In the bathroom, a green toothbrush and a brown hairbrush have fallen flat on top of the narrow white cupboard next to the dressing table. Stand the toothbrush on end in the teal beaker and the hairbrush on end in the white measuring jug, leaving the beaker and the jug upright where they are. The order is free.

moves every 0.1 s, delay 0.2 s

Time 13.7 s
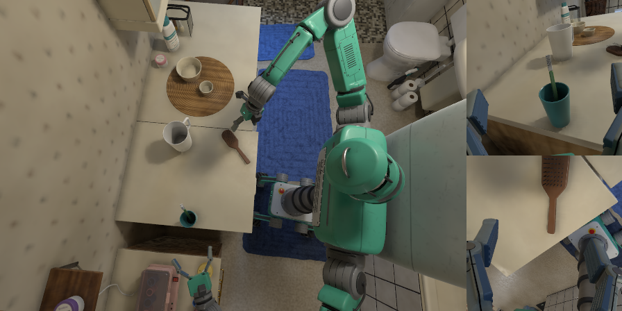C575 R511725342478597488585525545088e575640402 L464719216467506594594500533116e547681123

R482549504523494497500e448509446
R486545505516496498500e458516459
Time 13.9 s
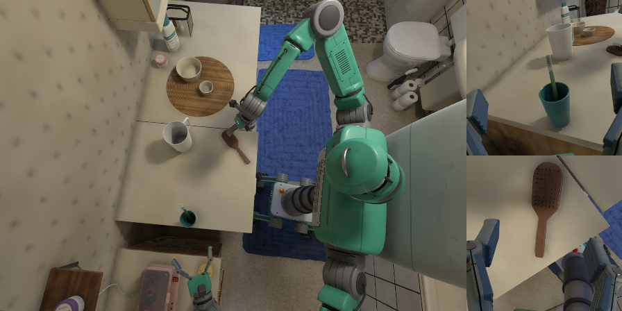C575 R506736342480598506583514553088e564640390 L464719216467506594594500533116e547681123

R490539505509498499500e469519474
R494531505
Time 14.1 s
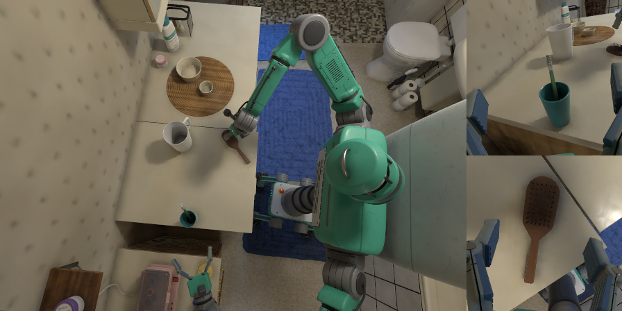C575 R502747342482596520581503558088e555643381 L464719216467506594594500533116e548681123

R497523505501500501500
R499512504
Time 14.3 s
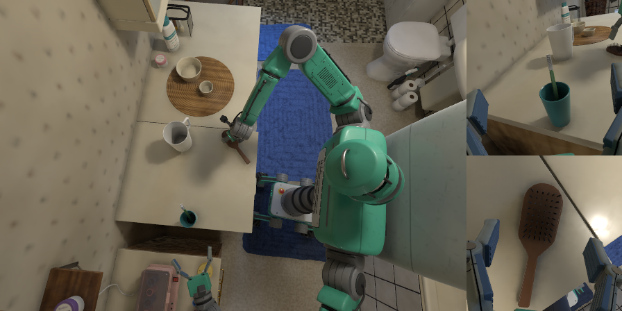C575 R500755343483595525581499559088e550647378 L464719216467506594594500533116e547681123

hold
hold
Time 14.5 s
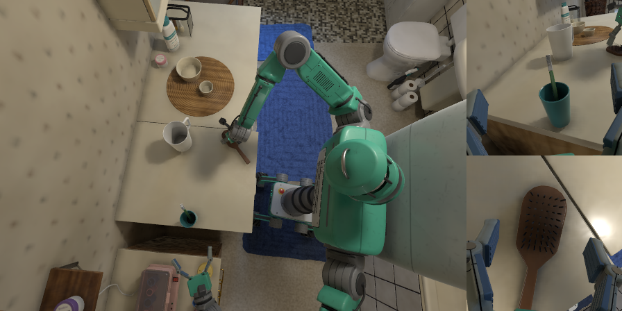C575 R499759344482595525581500559088e548648378 L464719216467506594594500533116e548681123

hold
hold
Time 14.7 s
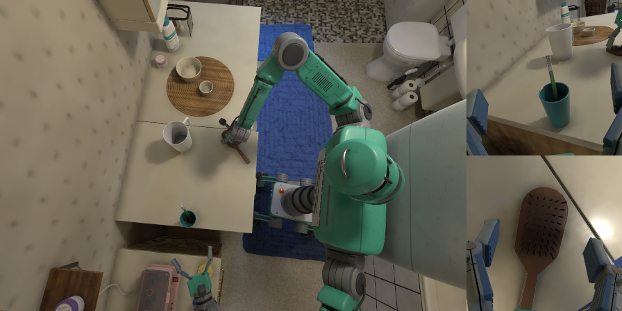C575 R499760344482595525581500559088e548648377 L464719216467506594594500533116e548681123

hold
R502497501
hold
